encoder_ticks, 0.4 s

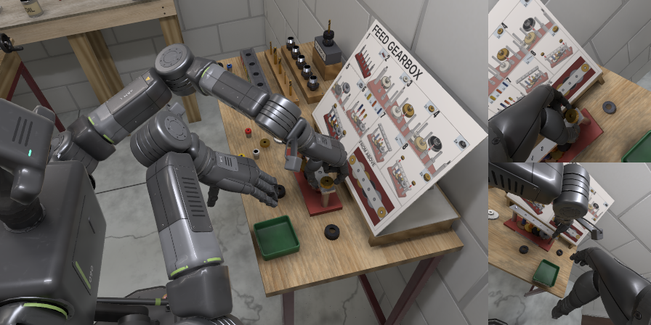R joints 117 15 -68 107 -104 111 -94, 436 9 210, 0 0 -100, 100 0 0, 96, tips 15 -12 123, 21 106 124, 4 106 125, -13 107 122, -28 104 102. L joints 120 25 -101 82 80 -68 53, 635 84 113, 0 1 -100, -99 13 1, 20, tips 15 -22 124, 15 -72 125, 6 -43 71, -10 -41 62, -22 -40 56. Torso joints 183. Base. Camera 440 -418 782, 2 67 -74, 98 -14 -10
3384,2217,1270,3263,869,3306,978,96,15,-12,123,21,106,124,4,106,125,-13,107,122,-28,104,102,3412,2336,902,2980,2953,1279,2652,20,15,-22,124,15,-72,125,6,-43,71,-10,-41,62,-22,-40,56,183,0,0,2048

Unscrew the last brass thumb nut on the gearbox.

3388,2215,1272,3261,871,3308,977,96,15,-12,123,21,106,124,4,106,125,-13,107,122,-28,104,102,3317,2372,1032,2857,3209,1331,1974,21,15,-22,124,15,-72,125,6,-44,74,-10,-40,65,-21,-40,58,182,0,0,2048
